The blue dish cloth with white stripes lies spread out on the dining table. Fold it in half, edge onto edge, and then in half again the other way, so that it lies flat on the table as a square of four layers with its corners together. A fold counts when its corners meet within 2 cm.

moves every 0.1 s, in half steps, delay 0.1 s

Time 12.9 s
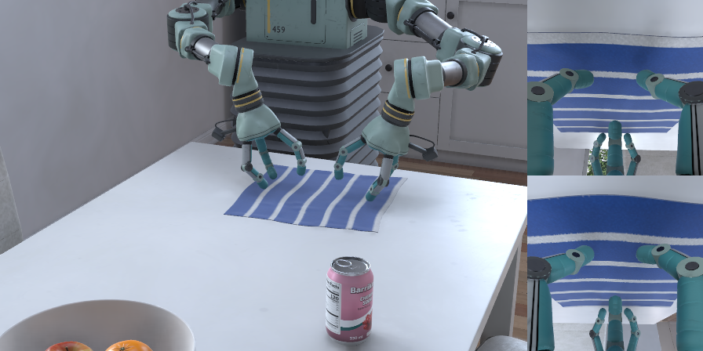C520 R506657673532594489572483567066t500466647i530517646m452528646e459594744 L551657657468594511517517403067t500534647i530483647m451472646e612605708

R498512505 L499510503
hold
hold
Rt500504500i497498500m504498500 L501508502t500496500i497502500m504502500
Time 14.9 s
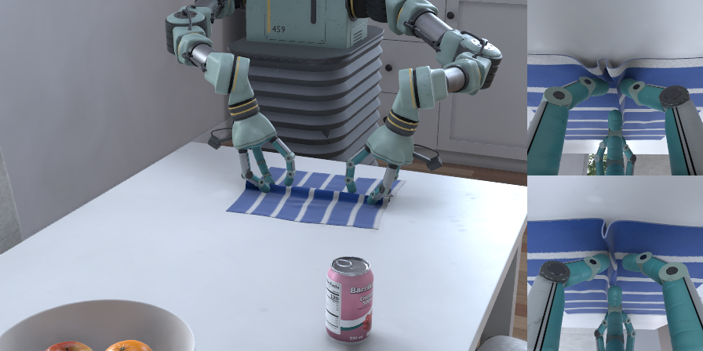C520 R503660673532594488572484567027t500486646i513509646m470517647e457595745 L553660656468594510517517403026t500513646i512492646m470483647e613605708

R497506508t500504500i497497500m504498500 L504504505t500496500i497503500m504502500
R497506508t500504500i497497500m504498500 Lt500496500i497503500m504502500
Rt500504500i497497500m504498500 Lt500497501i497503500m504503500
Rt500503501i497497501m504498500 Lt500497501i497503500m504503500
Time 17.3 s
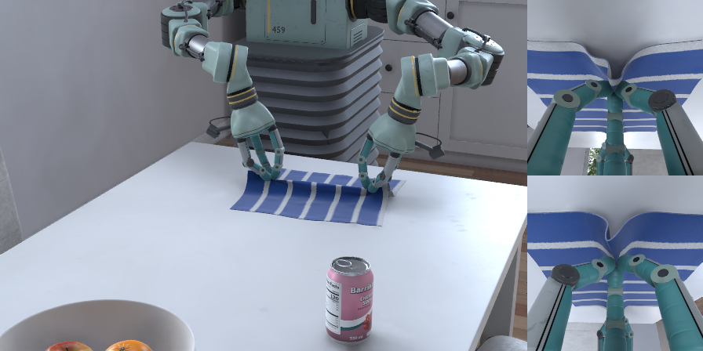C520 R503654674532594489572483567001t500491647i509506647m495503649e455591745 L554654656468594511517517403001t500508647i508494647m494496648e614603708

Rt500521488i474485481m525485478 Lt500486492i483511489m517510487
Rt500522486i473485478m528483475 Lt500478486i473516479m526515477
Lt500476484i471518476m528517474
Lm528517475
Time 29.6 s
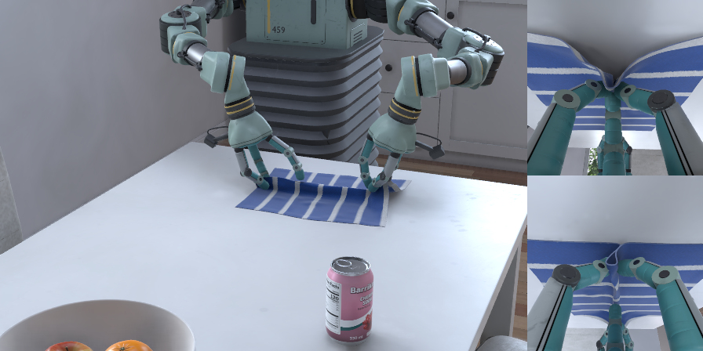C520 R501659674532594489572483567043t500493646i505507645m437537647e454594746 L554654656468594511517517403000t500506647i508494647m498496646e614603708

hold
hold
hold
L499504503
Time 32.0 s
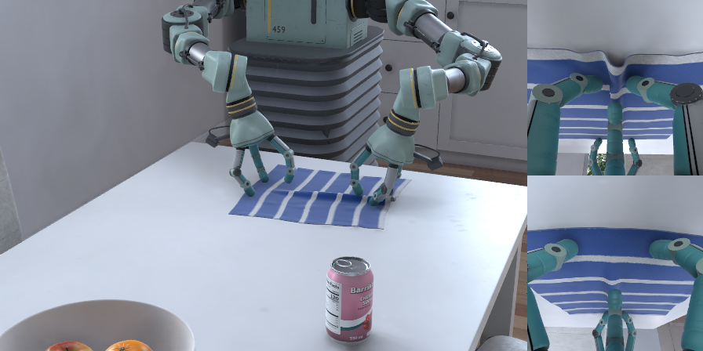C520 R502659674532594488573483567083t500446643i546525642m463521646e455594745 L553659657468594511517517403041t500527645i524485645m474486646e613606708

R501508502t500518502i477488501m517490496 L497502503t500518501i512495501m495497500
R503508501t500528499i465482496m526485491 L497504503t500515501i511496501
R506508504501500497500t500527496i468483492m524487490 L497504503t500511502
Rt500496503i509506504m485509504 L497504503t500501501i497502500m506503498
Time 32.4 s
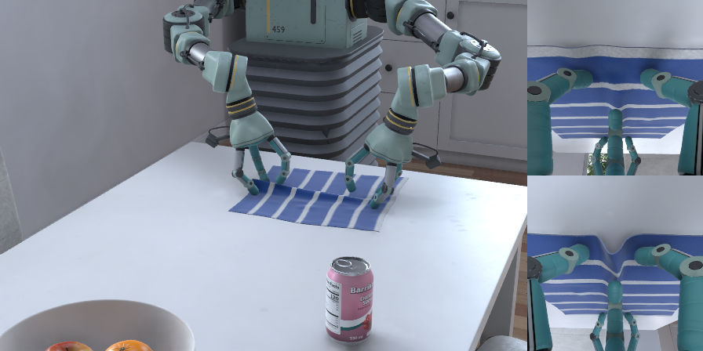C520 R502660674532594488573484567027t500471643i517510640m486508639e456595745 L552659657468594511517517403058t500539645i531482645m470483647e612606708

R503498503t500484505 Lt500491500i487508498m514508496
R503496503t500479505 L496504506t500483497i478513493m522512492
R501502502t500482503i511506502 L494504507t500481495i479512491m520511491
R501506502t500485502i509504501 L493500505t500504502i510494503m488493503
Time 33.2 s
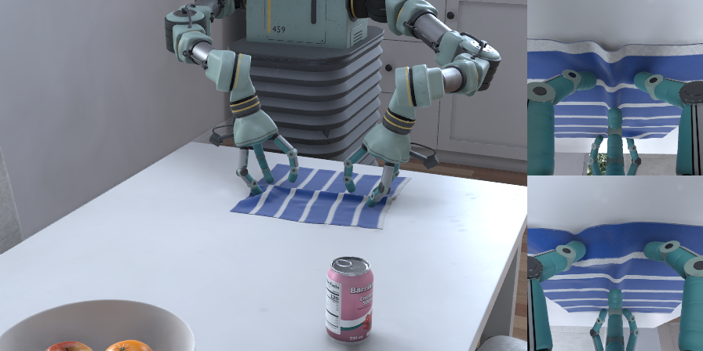C520 R504658674532594488573484567070t500456647i537522647m463521647e457594745 L551659658468594511517517403049t500532645i528484646m471483646e612606708

R501508502 L496500502i504498501
R501508502 L495500504t500507502i504498501
R503506501t500494500 L497498503
Rt500496500 L499492503
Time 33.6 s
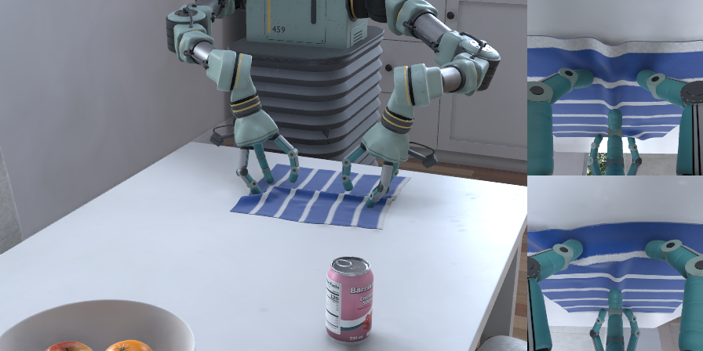C520 R504658673532594488573484567073t500453647i539522647m463521647e458594745 L551659658468594511517517403054t500535647i531482646m470482647e612606708

R503506503 L498480501
R503504503t500499501 L498468501i499500500
R503500503i501501501 L499456503t500498499i499501500
R503494503t500500501 L500456504t500496499
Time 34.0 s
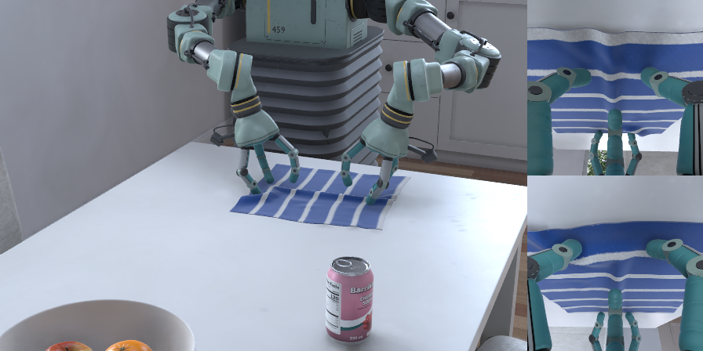C520 R505658673532594489573483566074t500452647i540522647m463521647e458594744 L551654658468594511517517403058t500539648i532482647m470482647e612604707

R504484505t500501500i499501500 L499468503i499501500
R502470505t500502500 L499484503
R498456505t500504499i497499499
R498454505 L500496504
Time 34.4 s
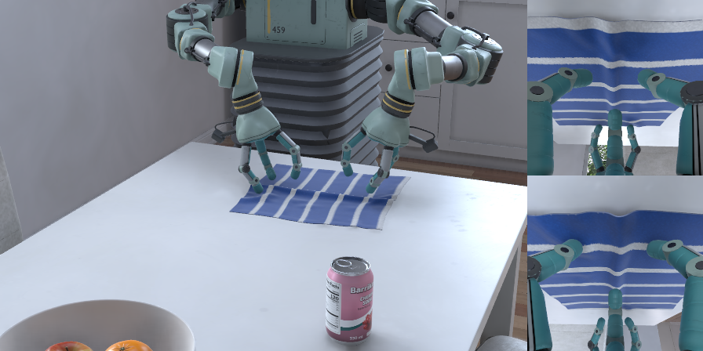C520 R505654673532594489573483567073t500454647i539523647m463521647e457591744 L551651658468594511517517403055t500536647i531482647m470482647e613602707

R498468505t500503499
R500484504i499499500
Rt500501500
hold
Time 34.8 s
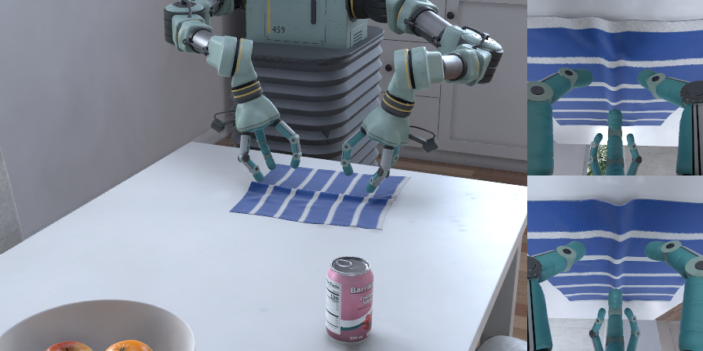C520 R505650673533594489573483567070t500457646i537522646m463521647e457589744 L551651658468594511517517403055t500536647i531482647m470482647e613602707

hold
Lt500498500i499501500m489494500
Lm486492502
Lm486492501
Li499500500m486492500
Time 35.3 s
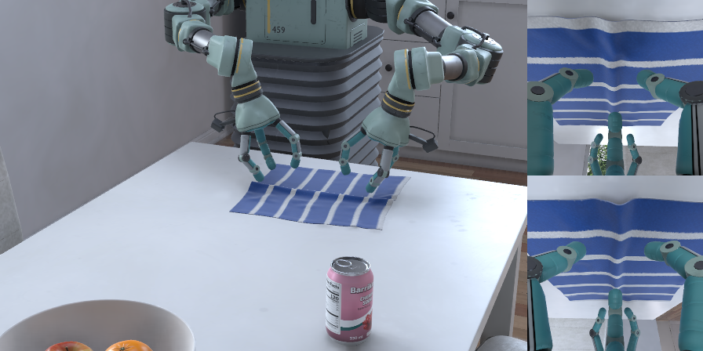C520 R505650673533594489573483567069t500457647i537522646m463521647e457589744 L551651658468594511517517403061t500534647i530483647m460477648e613602707

Lm487493499
Lm490494500
Lm493496500
Lm494497500
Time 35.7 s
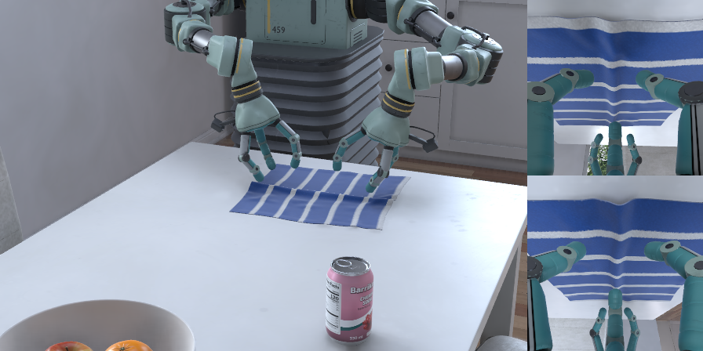C520 R505650673533594489573483567069t500457647i537522646m463521647e457589744 L551651658468594511517517403071t500534647i530483647m446469648e613602707

Lm494497500
Lm495497500
Lm495497500
Lm495497500
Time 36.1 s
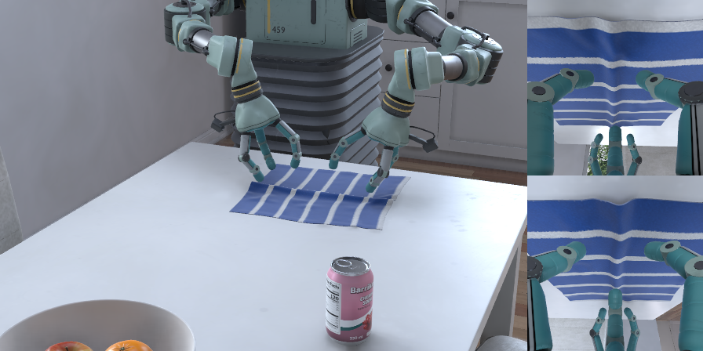C520 R505650673533594489573483567069t500457647i537522646m463521647e457589744 L551651658468594511517517403077t500534647i529483647m437464648e613602707

Lm495497499
Rt500509500i492495500m490506500 Lm495497499
Rm486508500 Lm496497499
Rm486508500
Rm490505500
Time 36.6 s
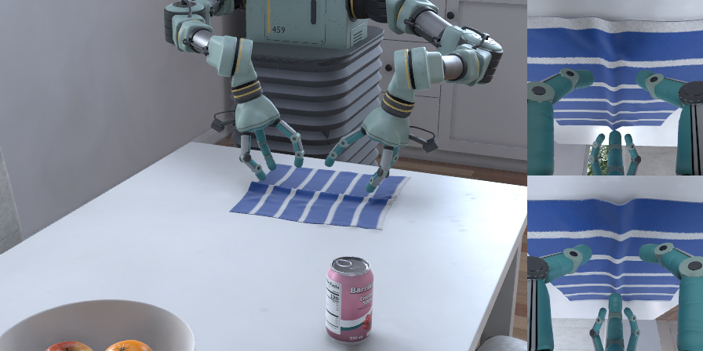C520 R505650673533594489573483567068t500465647i530517646m452528647e457589744 L551651658468594511517517403082t500534647i529483647m431460647e613602707

Rm493504500 Lm499500500
Rm495503500
Rm495503500
Rm496502500
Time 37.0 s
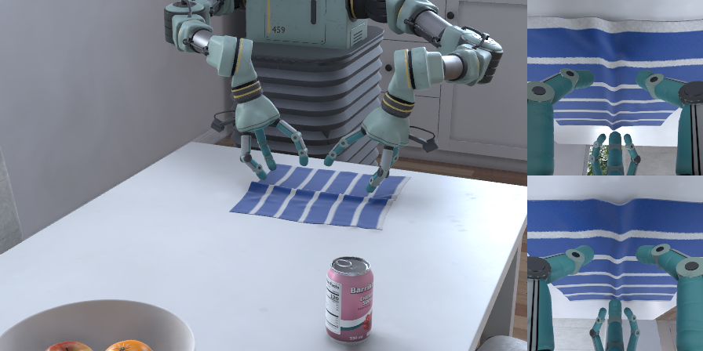C520 R505650673533594489573483567073t500466647i529517646m443533647e457589744 L551651658468594511517517403083t500534647i529483647m430460647e613602707

Rm496502500
Rm496502500
hold
Rm497502500
Rm497502500
Rm497502500
R500498504m497502500
R502504510m496502500 L505502507
R506512515m496502500 L509510511
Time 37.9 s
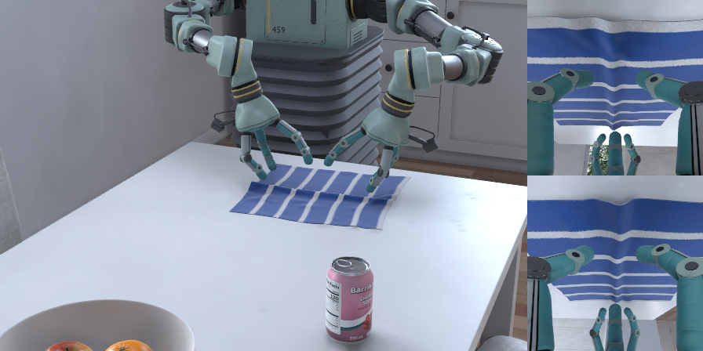C520 R505650673533594489573483567079t500466647i529517646m435538647e457589744 L551651658468594511517517403083t500534647i529483647m430460647e613602707

R508524518m496502499 L514522516
R509532520500502500500 L514530516
R507536516m499501500 L509534511500502500500
R504532509 L503530507
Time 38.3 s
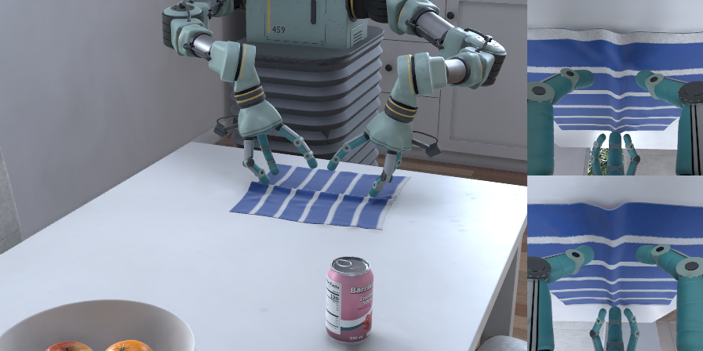C520 R507655676532594489573483566082t500466647i529517646m431540647e455593745 L553655660468594511517517403083t500534647i529483647m430460647e616604709

R500522504 L500522504
R500514504 L499512503
L500506504t500501500
Rt500499501i501500501
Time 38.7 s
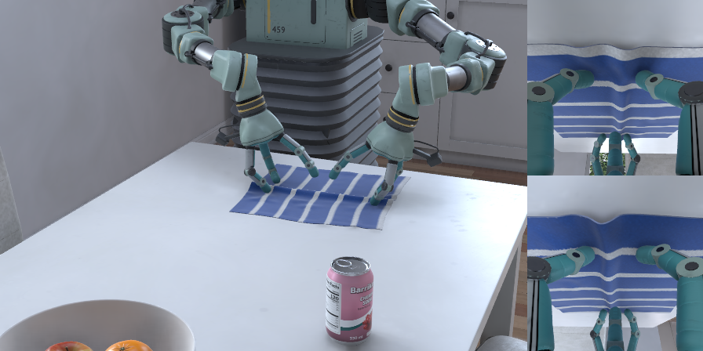C520 R507659676532594488573483566082t500467646i529517646m431540647e455594745 L554659660468594511516517403082t500533647i529483647m430460647e616606710

Ri502500501 L499506503t500502500
Li501500500
Rt500498502i503500502
Rt500504500i497498500m503498500 Lt500497501i497502501m503502500
R500508504t500505500i496497500 L501506502t500496501m504502500
R498508505t500506500i495497500m503498500 L502506504500500500500i496503500
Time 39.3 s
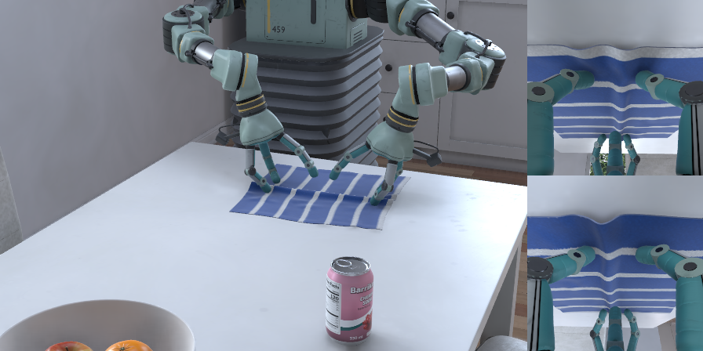C520 R507659676532594488573484566077t500469647i527516647m433539647e456594745 L554659660468594511516516403078t500532647i527483647m433462647e615606710

R498508505t500505500i496497500m503498499 L503508503t500495500i496504500m504502500
R497508508499500498500t500505500i496497500m503498499 Lt500495500i496504500m504502500
Rt500505500i496497500m503498500 L504506505t500495500i496503500
R497506508t500504500i497497500m504498500 L504506505t500495500i496503500m503502499
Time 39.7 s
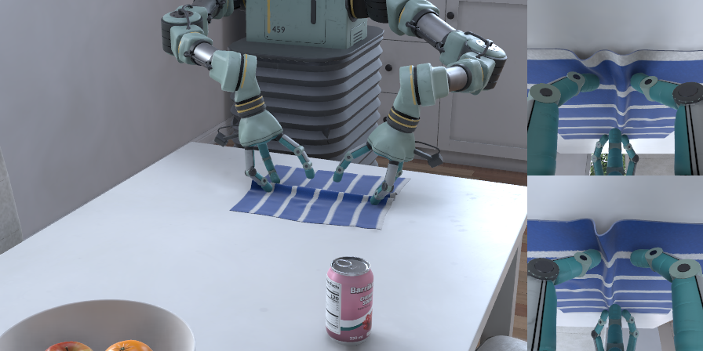C520 R506659676532594487573484566065t500476646i521514646m437536647e454595746 L554659660468594510516516403066t500526646i522486647m438464647e616606710

R496506506t500504500i497497500m505497500 Lt500495500i496503500m503502499
Rt500504501i497497501 L503506503t500496500i496503500m504502500
R496506506m504498500 L503506503500498500500t500496500i497503500m505503500
R496506506t500503501i497497501m504497500 L503506503t500496500i497503500m505503500
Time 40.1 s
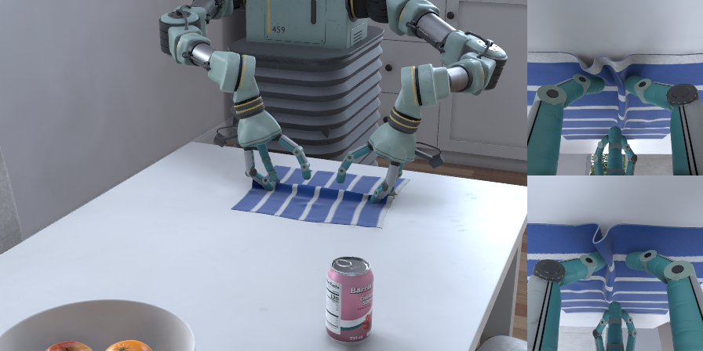C520 R506659676532594487573484566054t500482646i517511647m442533647e453595746 L555659659468594510516516403055t500520646i517489646m442467647e616606710

R496506506t500504500i496496500m505497500 L503504503t500497501i497503500m504503500
R496506506t500505500i496496500m504497500 L505504502t500497501i497503501m505503500
R496506506t500504500i496496500m505498500 Lt500497501i497503501m505503500
R496506506t500503501i497497500m505498500 L506506504t500496500i497503500m505502500
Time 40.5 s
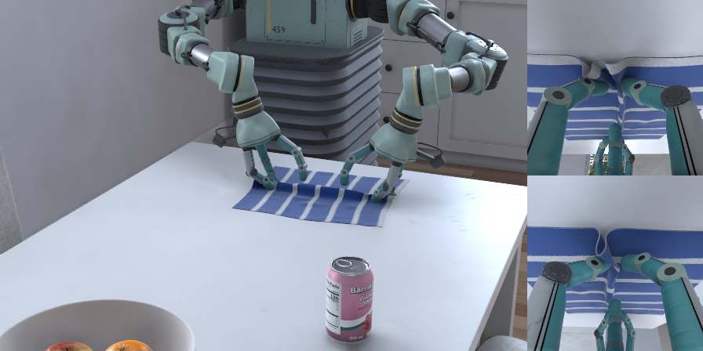C520 R505660677533594487573484566042t500488646i511508646m447530646e453595746 L555660659467594510516516403043t500515646i512492647m448470646e617606710

R496504506t500503501i497497500m505498500 Lt500496500i496503500m505503500
R496504506t500503501i497497500m505497500 L503506503t500496500i496503500m505503500
R496506506t500504500i497497500m504497500 L503504503500500500500t500497501i497503500m505503500
R496506506500500500500t500504500i497496500m504497500 L503504503t500497501i497503500m505503500
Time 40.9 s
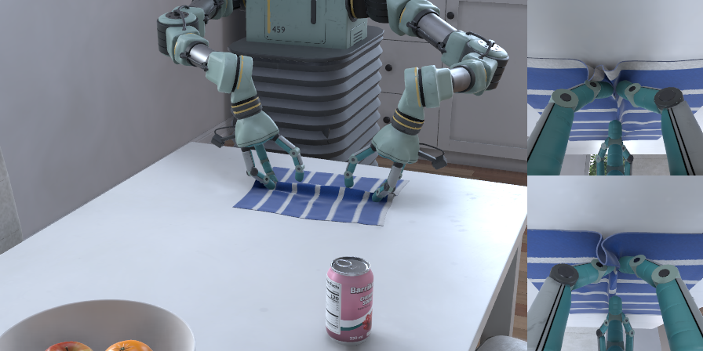C520 R505660677533594487573484566032t500492646i508507647m453527646e452595746 L556660659467594510516516403032t500509646i507494646m454473646e617606710

Rt500504500i496496500m504497500 L503504503t500497501i497504500m505503500
Rt500499500i500498499m505497500 Lt500496500i496504500m505503500
Ri501498499m505498500 Lt500495500i500502499m504502500
Rt500500499m504498500 Lt500500499m504502500
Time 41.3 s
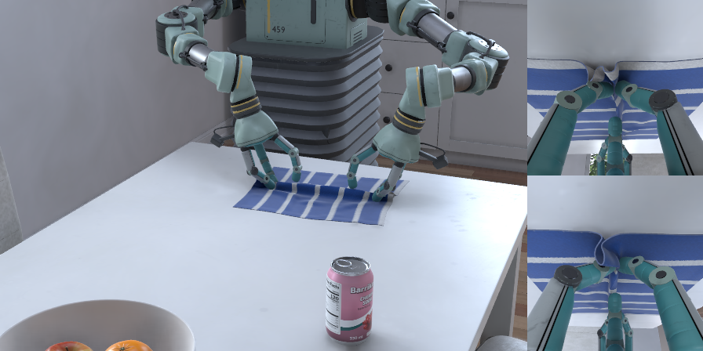C520 R505660677533594487573484566028t500492646i507507647m458524646e452595746 L556660659467594509516515402027t500508648i507493648m459477646e617606711

Rm504498500 Lt500500499m504502500
Rt500505497i496495497m494503500 Lm504502500
Rt500512493i491490493m488507500 Lm504502500
R498504505t500516490 Li500503500m504502500
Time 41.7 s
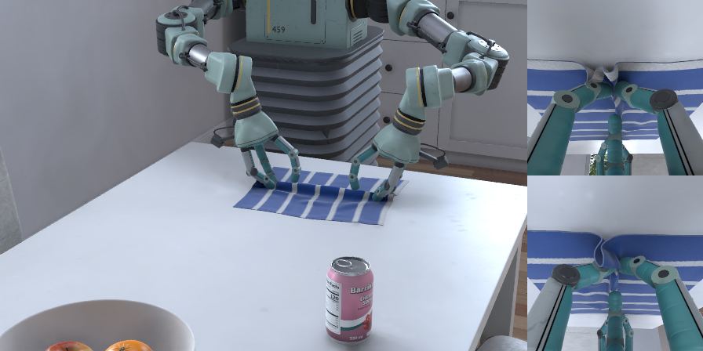C520 R504660677533594487573484566029t500494645i507507646m455526647e452595746 L556660659467594509516515403024t500508646i507493647m463479646e617606711

Rt500518489 Lm504503500
Rt500518489i492490494 Lm504503500
Rt500514492 Lm504503500
Rt500506496 Lm504502500
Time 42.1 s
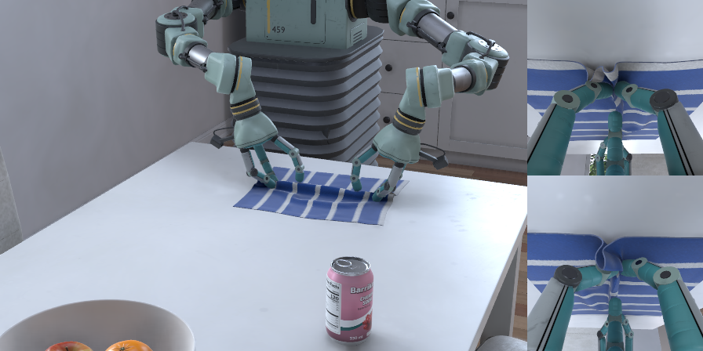C520 R504660677533594487573484566033t500497644i506510645m449530647e452595746 L556660659467594509516515403020t500508646i507493647m468482647e617606711

Rt500503498i492489494 Lm504502500
Rt500503498 Lm504502500
Rt500503498 Lm504502500
Lm504502500
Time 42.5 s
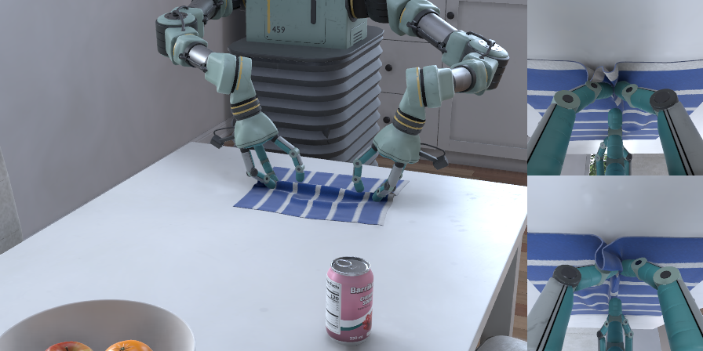C520 R504660677533594487573484566034t500496644i506509645m448530646e452595746 L556660659467594509516515403017t500508646i507493647m472484647e617606711

Ri492491493 Lm504502500
Lm504502500
Lm504503500
Lt500495497i497505497m495497500
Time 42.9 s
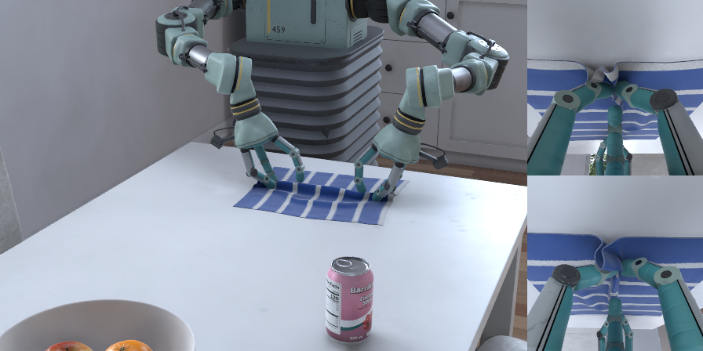C520 R504660677533594487573484566034t500496644i506509645m448530646e452596746 L556660659467594509516515403014t500508646i507493647m477486647e617606711

Lt500488492i493509494m487493502
Lt500483488
Lt500481487i493509495m487492502
Lm488493500
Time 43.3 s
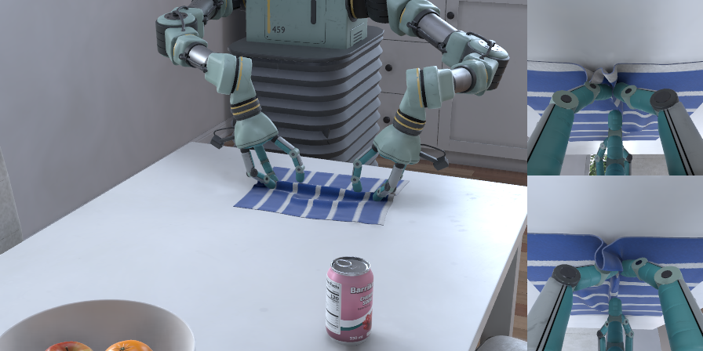C520 R504661677533594487573484566034t500496644i506510645m448530646e452596746 L557660659467594510516516403022t500505644i506491646m464479649e617606711

Lt500491495m489494499
Lt500496498m490495498
Lt500497499m491495498
Lt500497499
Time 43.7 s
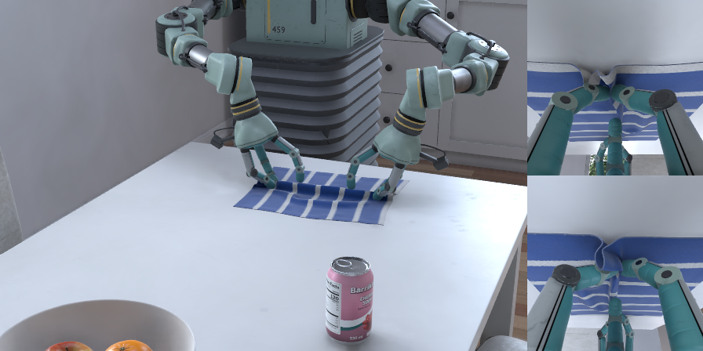C520 R504661677533594487573484566034t500496644i506510645m448530646e452596746 L557660659467594510516516403031t500504644i506490646m452472647e617606711

Lt500497499
hold
hold
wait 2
R499494503 L499498503502500499500
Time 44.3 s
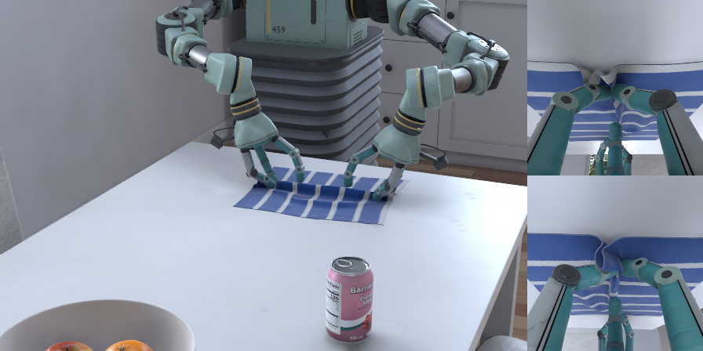C520 R504661677533594487573484566034t500496644i506510645m448530646e452596746 L557660659467594510516516403034t500504644i506490646m448470646e617606711

R499490503503500501500 L499492503504500498500
R499480503 L499482503
R499472503502500499500 L499472503i494510494
R500464504 L500464504
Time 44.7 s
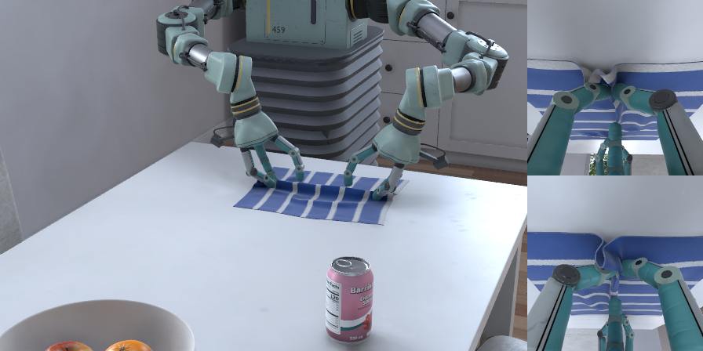C520 R504659677532594488573483566034t500496644i506509645m448530646e452594746 L556659659468594511516517403034t500504644i506491647m448470646e617605710

R500464504 L500464504
R500474504 L499474503
hold
hold
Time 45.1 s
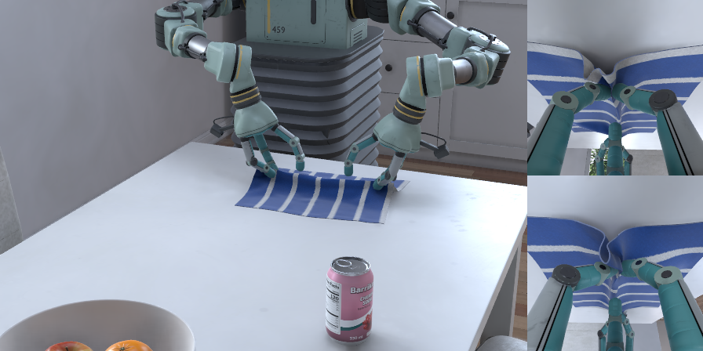C520 R504654677533594488573483566034t500496644i506509645m448530646e451591746 L557654659468594511516517403034t500504644i506491646m448470646e617603710

hold
hold
R500484504 L499484503
R497470503 L497468503
R496444502 L496442500
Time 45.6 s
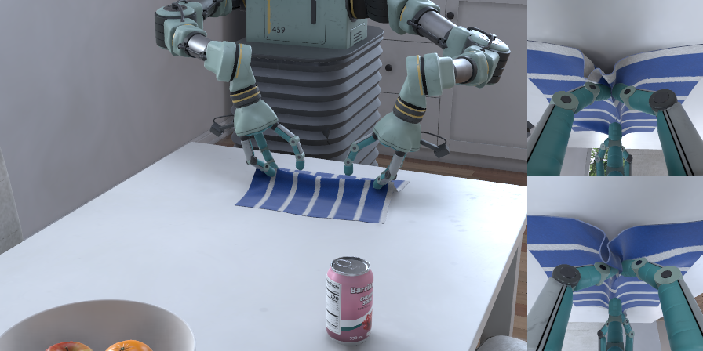C520 R504653677533594489573482566034t500496644i506509645m448530646e451591746 L557653659468594511516517403034t500504644i506491646m448470646e617602710

R492424501 L492424497500502500500
R488408499500502500500 L488408492500504500500
R483404496500504500500 L482404488500504500500
R477406493498506501500 L472406482498506501500
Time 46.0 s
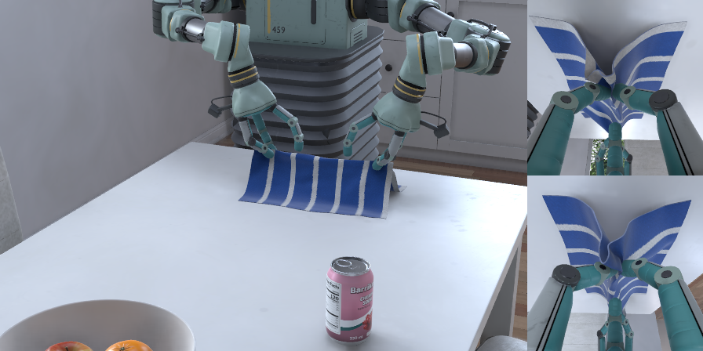C520 R503639676533594488574483565034t500496644i506509645m448530646e450580746 L555639658468594512515517403034t500504644i506491646m448470646e615594707

R471412489496508502500 L465412474496508502500
R463426486493512503500 L451426463492512501500
R456442484489516505500 L441442456488516503500
R453460483487516506500 L438458453486516504500
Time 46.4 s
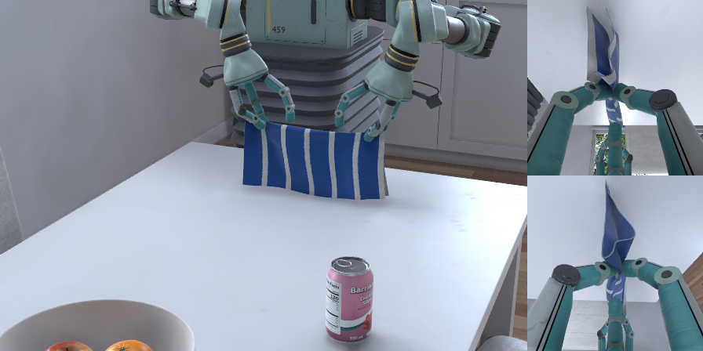C520 R497624674530594483578486561034t500496644i506509645m448530646e447572747 L548625652467594511509515401034t500504644i506491646m448470646e604585702

R454472485487516506500 L444470457487516506500
R467482489491512504500 L458480468491512504500
R478488494495508502500 L471488480493508503500
R490492498 L485492491
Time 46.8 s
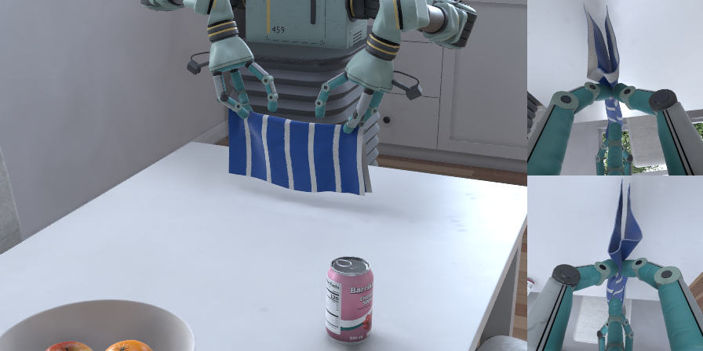C520 R490620670526593475583492555034t500496644i506509645m448530646e444570749 L539620644466594508500509400034t500504644i506491646m448470646e595581699

hold
R499496503498500501500
hold
hold
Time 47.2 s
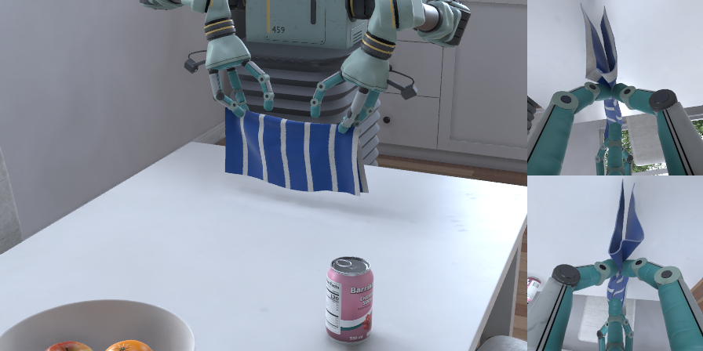C520 R489619670525593474584493554034t500496644i506509645m448530646e444569749 L537619643465593507498507400034t500504644i506491646m448470646e592580699

hold
hold
hold
R504504514498500501500e498514496 L504504514496500502500
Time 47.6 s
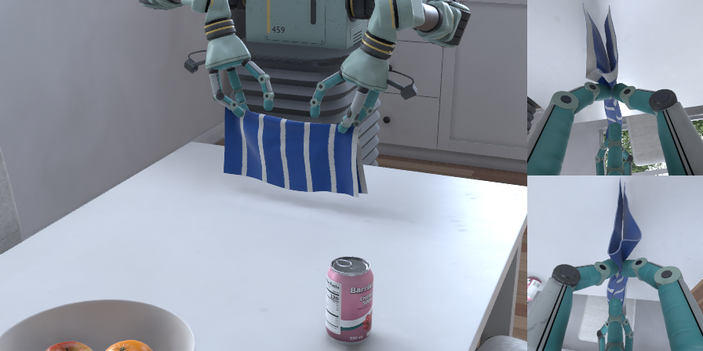C520 R489619670525593473584493554034t500496644i506509645m448530646e443569749 L537619643465593507499507400034t500504644i506491646m448470646e592580699

R510512524495500502500 L510512524493500503500
R519526542490500507500 L520526541490500507500
R527536556484500509500 L529536555486500508500
R534546566481500511500 L534546566483500510500e597578542
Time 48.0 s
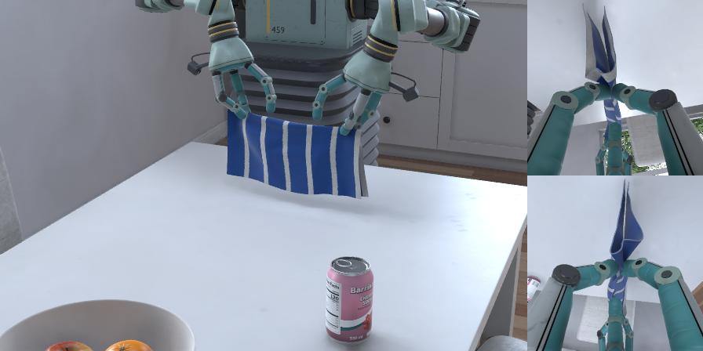C520 R491622673523593471584496554034t500496644i506509645m448530646e440571750 L539622646463593504498503400034t500504644i506491646m448470646e600585700

R535552570480500509500 L535552570481500511500e597578551
R534558568480500509500 L534558568481500513500e593568557
R533562564483500510500 L533560564481500513500e585554559
R534564562483500510500 L532562562483500510500
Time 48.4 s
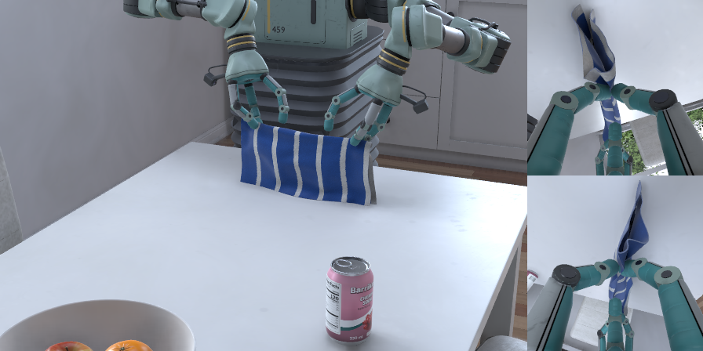C520 R498633685516589458584510554034t500496644i506509645m448530646e433576754 L546633659456590491499490401034t500504644i506491646m448470646e623600712

R532566562484500509500 L531564561483500510500
R532566562485500506500 L531566561484500509500
R531564561485500506500 L532564562486502508500
R531562561487500506500 L532560562490502507500
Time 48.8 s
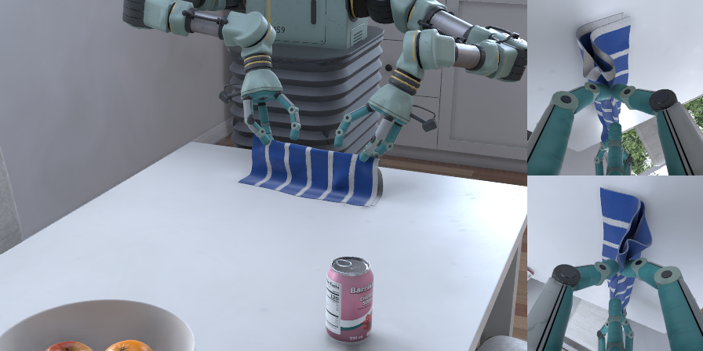C520 R504645696511585449583520552034t500496644i506509645m448530646e434583753 L552645669451585482500479402034t500505644i506491646m448470646e637605725

R531556561492500506500 L531556561492500506500
R527546556495500504500 L527546556
R524536549496500502500 L524536549496500502500
R515524535 L515522535
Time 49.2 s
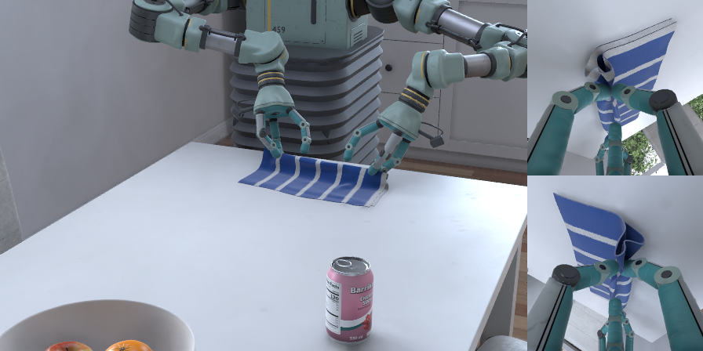C520 R509655706508583445582526551034t500496644i506509645m448530646e438589751 L557655679448583478501474403034t500505644i506491646m448470646e646604734

R510514524 L510514524
R506506513
hold
hold
